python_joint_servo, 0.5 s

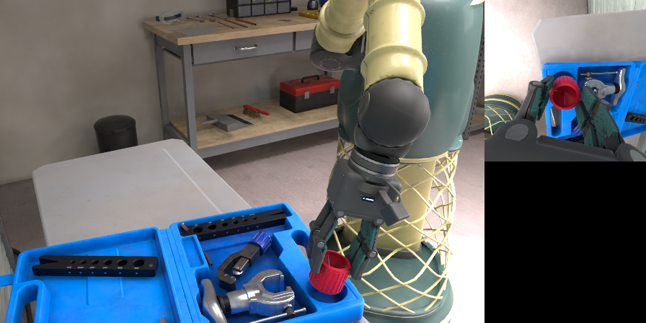R joints 134 -14 2 77 -8 -53 -3, 897 -104 95, 10 -23 -97, 31 -92 25, 51. Torso joints 505. Camera 1447 -67 518, -85 -28 -44, -30 95 -2
arm.servo_j([2.339, -0.241, 0.029, 1.351, -0.131, -0.921, -0.056])
arm.gripper.move(0.051)
torso.move(0.505)

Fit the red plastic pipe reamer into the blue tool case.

arm.servo_j([2.334, -0.244, 0.028, 1.356, -0.131, -0.909, -0.052])
arm.gripper.move(0.041)
